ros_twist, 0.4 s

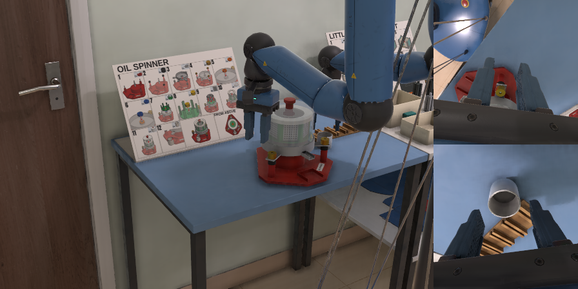R 365 -227 76, 6 -10 -99, 87 50 0, 62. L 337 172 183, 0 0 -100, 99 17 0, 32. Base. Camera -423 1219 749, 59 -69 -42, -76 -65 -1

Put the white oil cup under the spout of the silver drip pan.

right_twist: {linear: {x: -0.001, y: 0.000, z: -0.079}, angular: {x: 0.00, y: 0.00, z: 0.00}}
right_gripper: {position: 0.062}
left_twist: {linear: {x: 0.000, y: 0.000, z: 0.000}, angular: {x: 0.00, y: 0.00, z: 0.00}}
left_gripper: {position: 0.032}
cmd_vel: {linear: {x: 0.000, y: 0.000}, angular: {z: 0.000}}
